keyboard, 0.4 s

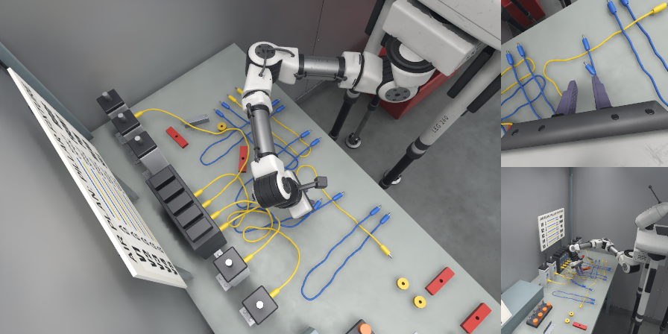R 123 858 272, 45 87 20, 41 0 -91, 26. Base. Camera 1846, -3 92 39, 100 3 0

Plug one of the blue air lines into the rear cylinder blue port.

> d33 f33 s1 q25
